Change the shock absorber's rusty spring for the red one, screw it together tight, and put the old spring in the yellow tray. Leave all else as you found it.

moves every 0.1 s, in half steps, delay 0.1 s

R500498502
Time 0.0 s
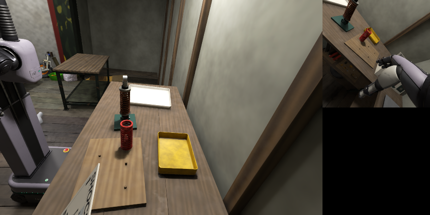C530 R385569332500600500600500505081t513490603i518589604m503589605r489590602e314576350

B503498500
B512492500
B523485501
B534477501
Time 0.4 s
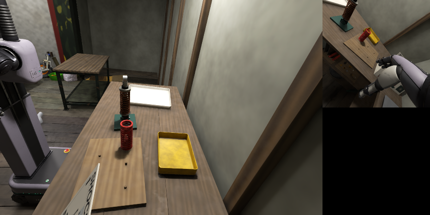C530 R387568331500600500600500505081t513490603i518589604m503589605r489590602e316576349

B543472501
B549468501
B552466501
B552465501
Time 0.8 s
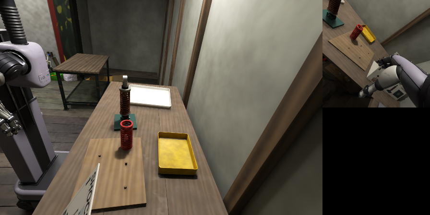C530 R408569319500600501600500505081t513490603i518589604m503589605r489590602e334576339

B549467501
B543471501
B535477501
B525484501
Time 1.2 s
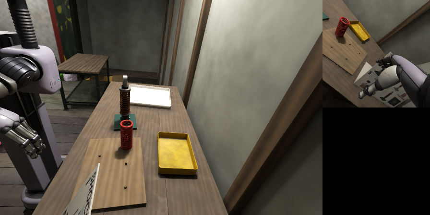C530 R430569306499600501600501505081t513490603i518589604m503589605r489590602e356576326

B514491501
hold
hold
hold
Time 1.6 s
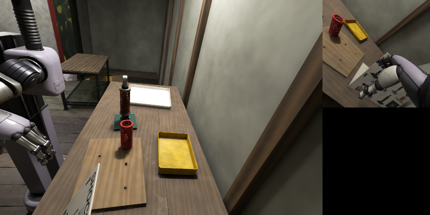C530 R435569304499600501600501506081t513490603i518589604m503589605r489590602e363576321

hold
hold
hold
hold
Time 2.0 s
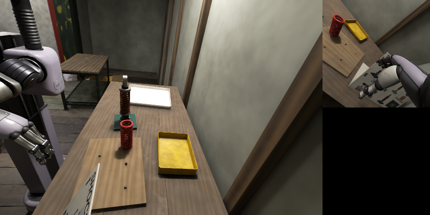C530 R435569304500600501600500505081t513490603i518589604m503589605r489590602e363576322

hold
hold
Ri501500500r500493501
Rm501500500r500468497
Ri502500500m502500500r501447475
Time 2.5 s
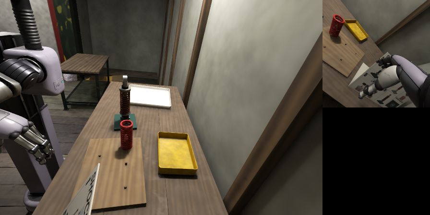C530 R435569304500600501600500505081t513490603i518589604m503589605r489589602e363576321

Rr502455458
Rr502477462
Rr501495479
hold
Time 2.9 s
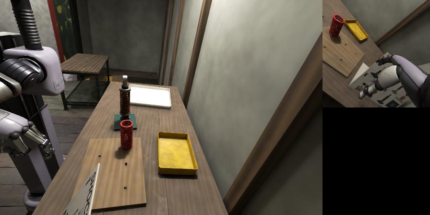C530 R435569304500600501600500505081t513490603i520589604m505589605r491534566e363576321

Rr500500495
R503496520t500508501i500489501m500492500
R510490553500498500500t500512501i500485501m500488500
R519484591500496500500t500512501i500487500m500488500r500500499
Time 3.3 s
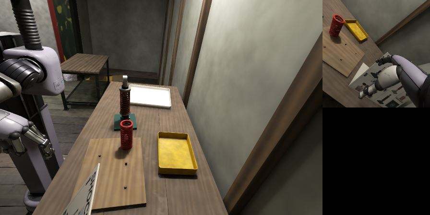C530 R435569304500600501600500505081t513491604i520586605m505588605r492534557e363576321

R525476623500494500500t500512500i500491500m500488500
R528470642500494500500t500505500m500495500
R529468650500494500500t500506500m500495500
R529468652500494500500m500499500
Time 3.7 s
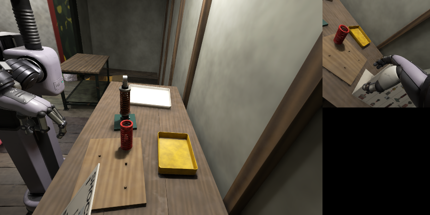C530 R438566320500600500600500508054t513506605i520571605m505573605r492534556e364574321

R531470650500492500500t500510500i500496500m500495500r500500498
R533470648502492500500t500502500i500499500m500498500r500500499
R533472646502492500500t500510499i500495499m500494499r500500498
R533474646502494500500t500497500i500502500m501500500r500500501
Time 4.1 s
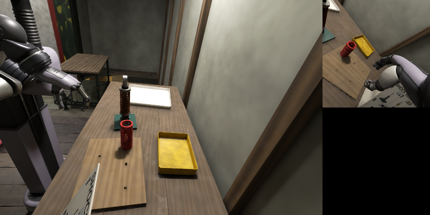C530 R443561343500600500599500511044t513512605i520568606m505570605r492534555e370567321

R533478648500494500500i500502500m500501500
R533484650500494500500
R533490652500492500500
R535496654502492500500
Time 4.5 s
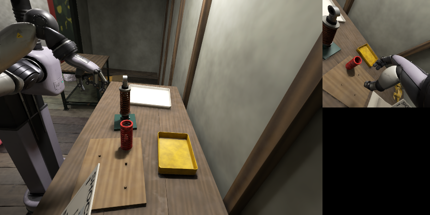C530 R449557366499600500599501514046t513510605i520569605m505569605r492534555e379555322

R535500654502492500500
R537502654
R537504654502494500500
R535506654502494500500e584428578
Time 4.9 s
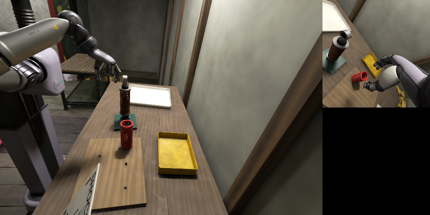C530 R454557389499600500598501518048t513509605i520569605m505570605r492534556e390541329

R533506652500492500500
R530504642500492498500
R527504626
R521502597502496498500
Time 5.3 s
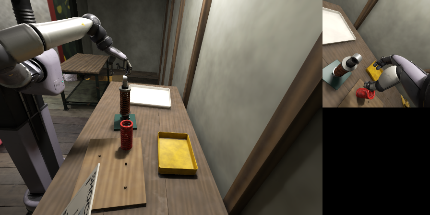C530 R460557413499600500598501522048t513509605i520569605m505570605r492534556e403529342

R512502559
hold
hold
hold
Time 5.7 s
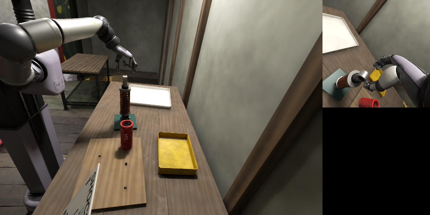C530 R463558424499600500597501523048t513509605i520569605m505570605r492534556e409525351

hold
hold
hold
R498498502
R496498504
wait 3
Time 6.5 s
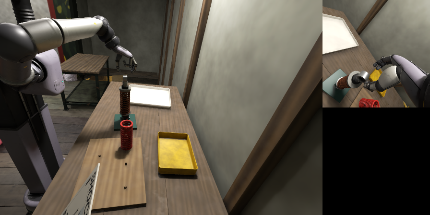C530 R463558425500600501597500523048t513509605i520569605m505570605r492534556e409525351

hold
R498518500500498500500e506514494
R496538500500496500500
R496554498
R496554500
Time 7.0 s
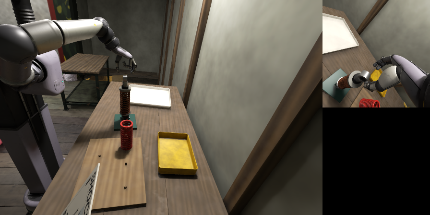C530 R463560425500600500597500524048t513509605i520569605m505570605r492534556e409526350

R498540500
R498522502
hold
hold
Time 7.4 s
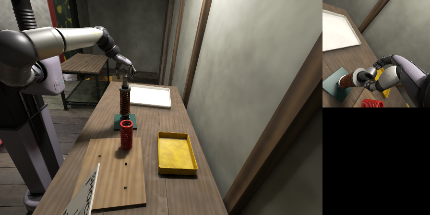C530 R462567424500600501597500525048t513509605i520569605m505570605r492534556e410529349

hold
hold
R498500502500496500500t500509500i500492500m500492500
R498500502500492500500t500512500i500488500m500488500
R500500500500490500500t500512500i500488500m500488500
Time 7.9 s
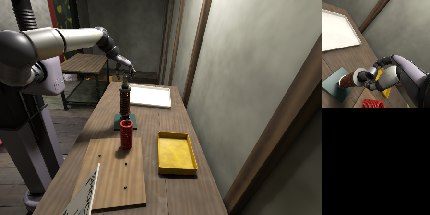C530 R462567424499600501597500526040t513513605i520565606m505566605r492534556e410529349

R500500500500488500500t500511500i500487500m500488500
R500498500500488500500t500510500i500494500m500495500
R500498502500486500500t500504500i500494500m500495500
R498498502500486500500t500500499i500497499m500499499
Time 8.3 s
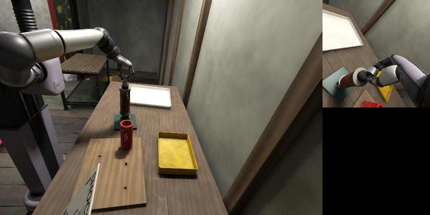C530 R462568424499600501595500532016t513525605i520554606m505554606r492534556e410530348

R498500502500482500500t500507497i499494498m500496498r500500499
R498500502500468500500t501515495i499491497m500494497r500500497
R498500502498454500500t501519493i498489496m500492497e503530482
R498498502500440500500t501518494
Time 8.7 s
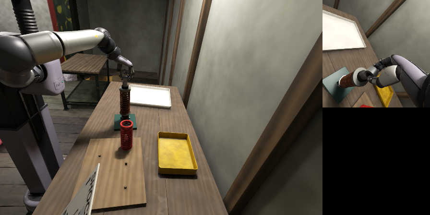C530 R463568424499600500590501543014t513526604i520553606m505551604r492534554e409531346

R498498502500434500500i498488496m499495498r500500498
R496498502500428500500i499487496r500500498
R496498504500424498500t497517494i499488496m500497499r500500498
R494500506500420500500t494517494r500500498
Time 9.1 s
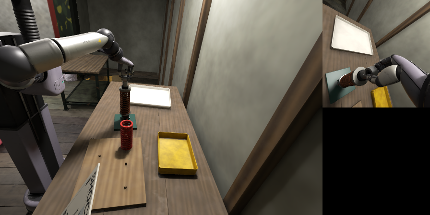C530 R463568424499600500570501571013t519527604i519555606m505549604r492534551e410536344

R493500509500416500500
R491498511500408500500t490516494m500499500r500500498e535534518
R491498511500400500500
R491500509500394500500t493515494i500485495m500496498r500501498
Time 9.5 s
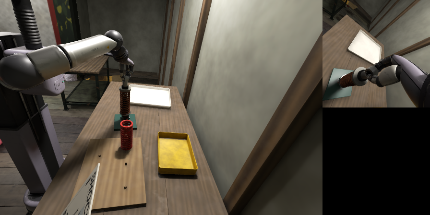C530 R463568425499600499532501595013t513527604i519554606m505552605r492534549e413540345

R494500504500392500500t499512496i500489497
R498498502502392500500t502512496i500492498m499492497e553522562
R498498502502396500500t503510497i499495499m499494498r500501499
R498498502502424500500
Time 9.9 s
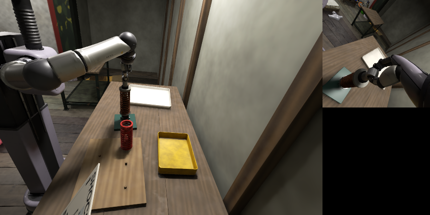C530 R463568425500600499476501597012t509527604i520551605m505553605r492535548e421544352

Ri499494498m500495498r500501499
R498498502500480500500
hold
hold
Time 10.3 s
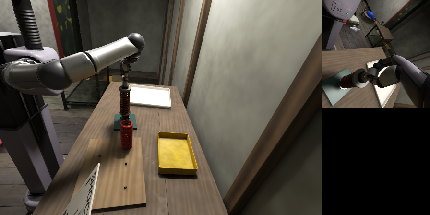C530 R463568425499600500451500587012t511527604i520551605m505552605r492536547e425546358

hold
R498498500500506500500t502508498i499496499m500497499
R498498500500510500500t501503500i500498500m500499500
R498500500500514498500t500499500i500501500m500501500
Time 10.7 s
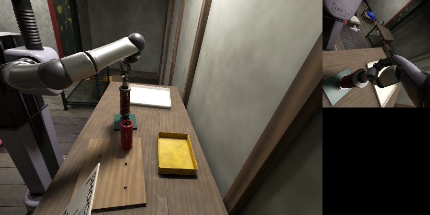C530 R463568425499600500452500588013t511527604i520551605m506552605r492536547e426546358

R498500498498520498500t500498500i500502500m500502500
R498500500498540500500t500497500i500504500m500503500
R498500500498566500500t500496500i500504500m500504500
R498500502500598500500t501488500i500512500m500512500r500499504e454490439
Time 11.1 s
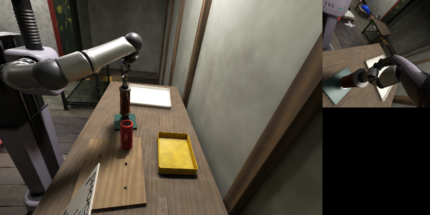C530 R463568425500600499465501594018t511524604i520554606m506556605r492536547e424545356

R498498502500620500500t501486500i500514499m499517499r500498505
R498498502502634500500t501488500i500512500m499516499r500498506
R498496502502640498500t501493500m500505500r500499505e443458458
R496498504502644498500t501497500r500500504
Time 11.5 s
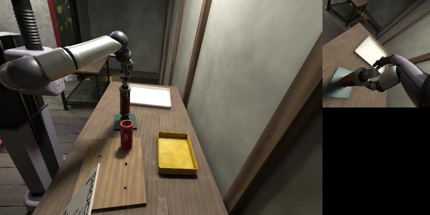C530 R463568425499600498527502596048t512511604i520569605m505573604r492534552e416542347

R496498504504644498500m500496501e466442500
R498498504504646498500
R500496504504646498500
R500496502502646496500e505422574
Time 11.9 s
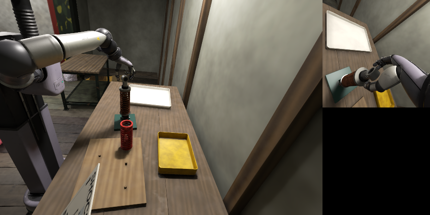C530 R462568425498600499587502550048t512509604i520570606m505570605r492534555e410534345

R502496502500646496500
R500498502500646496500
R500498502500648496500e521444621
R498498502498648498500
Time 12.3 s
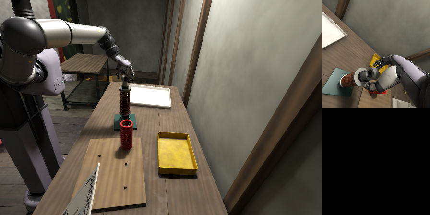C530 R462568425498600501597502474048t512509604i520570606m505570605r492534555e411521358

R498496504498640498500e505454630
R498496504498602498500
R498496502498560496500
hold
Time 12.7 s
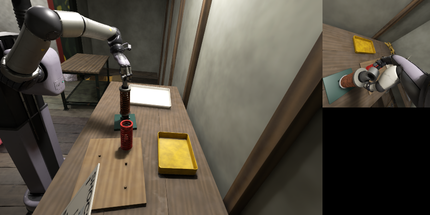C530 R462568426499600501559501419048t512509604i520570606m505570605r492534555e413514377

hold
hold
hold
R498498504500494500500t500504500i500496500m500496500
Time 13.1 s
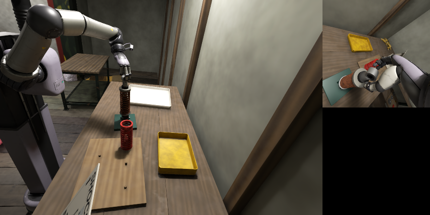C530 R462568425500600501553500415048t512509604i520570606m505570605r492534555e413513380

R498498502500490500500t500512500i500489500m500488500
R500498502500486500500t500512500i500488500m500488500
R500498500500484500500t500511500i500487500m500487500
R500498502500482500500t500510500i500493500m500494500
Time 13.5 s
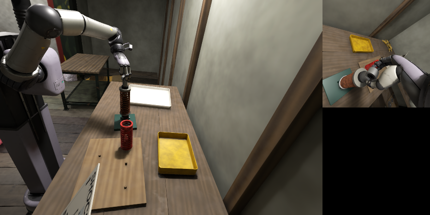C530 R462568425500600500557500418027t512519604i520559606m505559606r492534555e412513379

R498498502500474500500t500509500i499493500m500494500
R498498502500450500500t500503500i499495499m500495499
R498498502500424500500i499497499m500499499
R498498502500396500500t501507497i499494498m500497498r500500499e483522407
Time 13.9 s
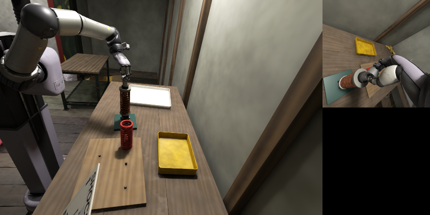C530 R462568425500600500571500429015t513525605i520554606m505552606r492534555e411513376

R496498502500378500500t501516494i499491497m500494497r500500497
R496498502500368500500t501511496i499493498m500495498
R496498502500362500500t500511497i499492498m500494498e488568387
R496498502500360500500t500512496i499491497r500500498
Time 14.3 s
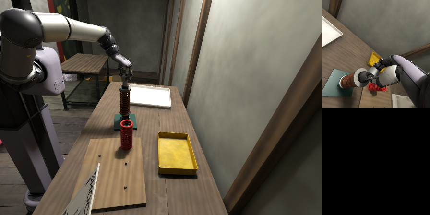C530 R462568425499600501599501486012t513528604i520553606m505552605r492534553e409517361

R496498502500360498500t500514495i499490497m499492497r500500498
R496498502502360498500t501516494i499489496m499491496r500500498e507582433
R498498500502360498500t501517494r500500498
R498498500502360500500r500500498
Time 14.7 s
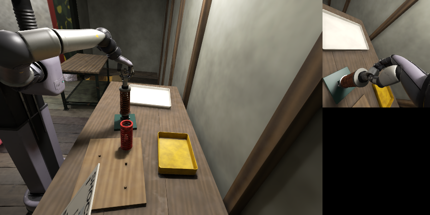C530 R462568425499600499582502558011t512528603i520552605m505552605r492534550e408529347

R500498500502360500500r500501498e544564505
R500498500502360500500
R500498500502360502500
R500498500502358502500r500501499e569536569
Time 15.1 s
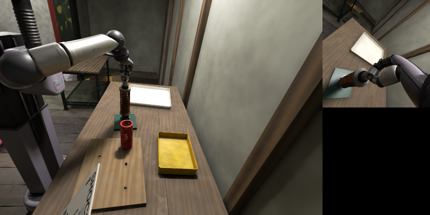C530 R463568425500600498521502598011t513529604i520552605m505552605r492535548e414539346

R500498502502364502500
R498498502502400502500
R498498502502440502500
hold
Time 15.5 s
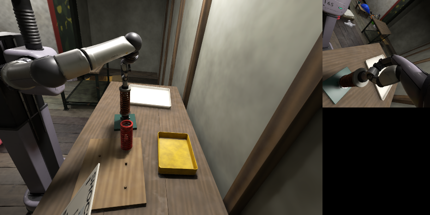C530 R463568425501600500458501591011t514529604i520552605m505551605r492536547e423543356

hold
hold
hold
R498498500498504502500t499512495i498491497m500493497
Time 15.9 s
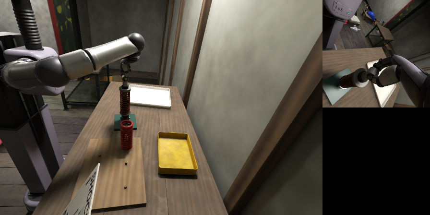C530 R463568425500600500451500587010t514529604i520552605m505551605r492536547e425544358

R498498500498510500500t500504499i499497499m500498499
R498498500498514500500t500499500i500501500m500501500
R500498500500520500500t500498500i501502500m500502500
R500500500500540500500t500497500i500503500m500503500
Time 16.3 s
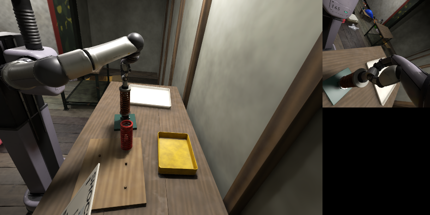C530 R463568425500600500455500589014t513527604i520554605m505553605r492536547e424543357

R498500500500566500500t501496500i500504500m500503500
R498498500498600500500t500488501i500511500m500512500r500499503e452486439
R498498500500624500500t500485501i500514500m499517500r500498505
R498498502500640500500m499517499r500498506
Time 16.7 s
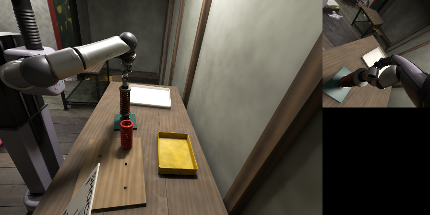C530 R463568425499600498491502600029t513520604i520561606m505562605r492535549e420542352

R496498504502646498500t499492500m500506500r500499505e437452462
R494496506504650498500m500499500
R496496506504650498500e461430509
R498496504504652498500
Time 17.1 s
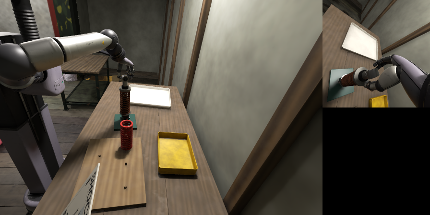C530 R462568425499600498564503577048t513510605i520570605m505571605r492534555e410535345

R500498502502652498500m500499500e488414563
R500498502502654496500
R500496502500654496500e506422608
R500496502500654496500
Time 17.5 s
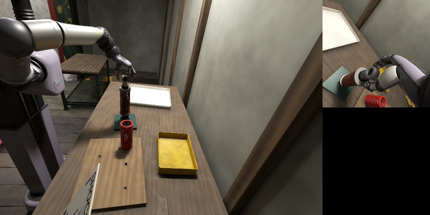C530 R462568425497600500600503506048t512509605i520570605m505570605r492534555e408522353

R500496500500654496500e517448631
R500496502498654496500
R498496502498646498500
R496498504498606498500
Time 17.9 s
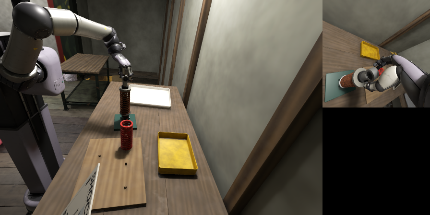C530 R462568425499600501572502431048t512509605i520570605m505570605r492534555e410513372

R496498504498562498500
hold
hold
hold
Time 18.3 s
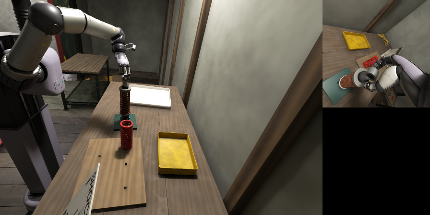C530 R462568425500600501543501410048t512509605i520570605m505570605r492534555e411511384

hold
R498500502500496500500t500504500i500496500m500496500
R498498502500490500500t500511500i500488500m500488500
R498498500500486500500t500512500i500488500m500488500
R500498500500484500500t500511500i500487500m500488500
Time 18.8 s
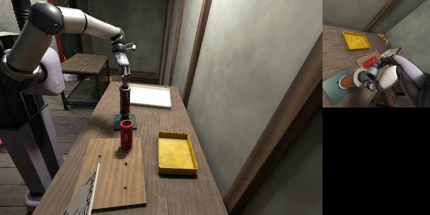C530 R462568425500600501544500410040t512513605i520565606m505566605r492534555e411511384

R500498502500482500500t500511500i500493500m500489500
R500498502500474500500t500505500i500494500m500495500
R500498502500450500500t500504500i500495500m500495500
R498498502500422500500t500504499i499496499m500498499e487504435
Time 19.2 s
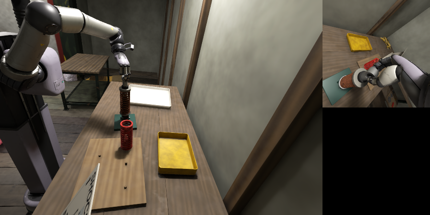C530 R462567425500600501552501415016t512525605i520554606m505552606r492534555e411511382

R498498502500394500500t501512496i499493498m500494498r500500499
R498498502500374500500t502520492i498490496m500491495r500500497e484532385
R498498502500362500500t502520492i498489496m500490495
R498498502500356500500t501520493i498488496m499489495
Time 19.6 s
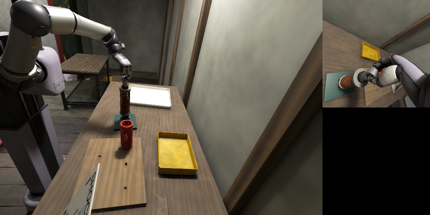C530 R462568425499600501586501449011t513528604i520552606m505551605r492534554e408512370

R496498502500354498500t500513496i499491497m499492497r500500498e492578382
R496498502502354498500t500515495m499491497r500500498
R496498500502354498500t500517494i498489497m500490496r500500498
R496498500502354498500t501519493i498488496m500489495r500500498e518586443
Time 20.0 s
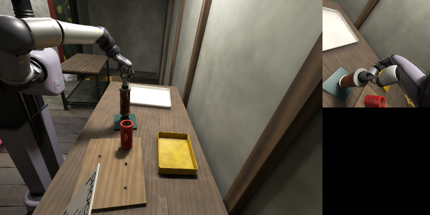C530 R462568425498600500597502525011t513528604i520552605m505551605r492534551e407523351

R496498500502354500500r500501498
R498498500502354500500t501518493
R498498500502354500500t500517494r500501498e558562522
R496498500502352500500
